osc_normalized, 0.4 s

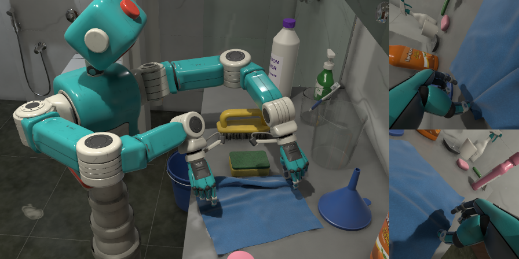R 350 86 42, 6 14 -99, 91 -42 0, 21, tips 10 9 82, 10 52 83, 4 29 49, -6 27 43, -14 26 39. L 431 265 41, 6 14 -99, -92 40 0, 21, tips 10 -9 82, 10 -52 83, 4 -29 49, -6 -27 43, -14 -26 39. Camera 789 -336 654, -62 53 -58, 65 76 1

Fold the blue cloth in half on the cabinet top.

[0.000, 0.000, 0.000, 0.000, 0.000, 0.000, 0.33, 0.000, 0.000, 0.000, 0.000, 0.000, 0.000, 0.000, 0.000, 0.000, 0.000, 0.000, 0.000, 0.000, 0.000, 0.000, -0.082, 0.042, -0.019, -0.053, 0.027, -0.110, 0.89, 0.000, -0.070, 0.003, 0.000, 0.073, 0.000, 0.000, 0.000, 0.000, 0.000, 0.000, 0.000, 0.000, 0.000, 0.000]
